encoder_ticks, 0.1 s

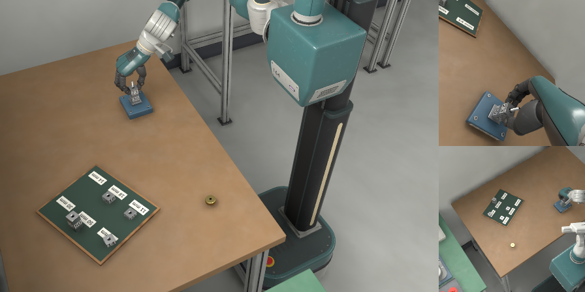R joints 76 87 -83 132 -129 65 -127, 446 -301 82, 2 -11 -99, 100 0 2, 19, tips 16 28 124, 24 62 125, 7 62 125, -10 43 56, -22 42 51. Torso joints 672. Base. Camera 720 776 975, -33 -60 -73, -89 46 1
2915,3033,1100,3548,576,2783,597,19,16,28,124,24,62,125,7,62,125,-10,43,56,-22,42,51,672,0,0,2048

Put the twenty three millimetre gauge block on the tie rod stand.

2915,3035,1099,3548,577,2781,596,18,16,27,124,24,62,125,7,62,125,-10,43,56,-21,41,52,672,0,0,2048
